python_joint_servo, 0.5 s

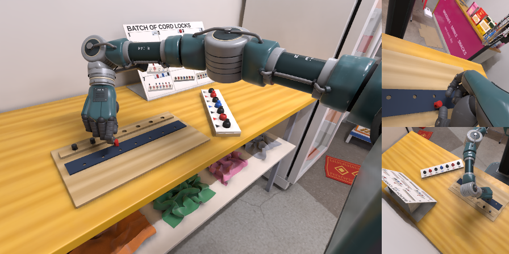R joints 93 -1 -106 33 -40 97 69, 589 64 39, 0 0 -100, -81 59 0, 11, tips 18 29 106, 18 65 108, 7 43 74, -10 40 66, -21 39 59. Torso joints 531. Base. Camera 138 249 367, 57 -62 -53, -71 -70 4
arm.servo_j([1.627, -0.013, -1.854, 0.579, -0.699, 1.697, 1.210])
arm.gripper.move(0.011)
arm.move_thumb(0.018, 0.029, 0.106)
arm.move_index(0.018, 0.065, 0.108)
arm.move_middle(0.007, 0.043, 0.074)
arm.move_ring(-0.010, 0.040, 0.066)
arm.move_little(-0.021, 0.039, 0.059)
torso.move(0.531)
base.move(0.000, 0.000, 0.000)

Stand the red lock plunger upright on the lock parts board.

arm.servo_j([1.616, 0.031, -1.855, 0.655, -0.698, 1.621, 1.272])
arm.gripper.move(0.012)
arm.move_thumb(0.017, 0.028, 0.106)
arm.move_index(0.018, 0.066, 0.108)
arm.move_ring(-0.010, 0.040, 0.065)
arm.move_little(-0.022, 0.039, 0.059)
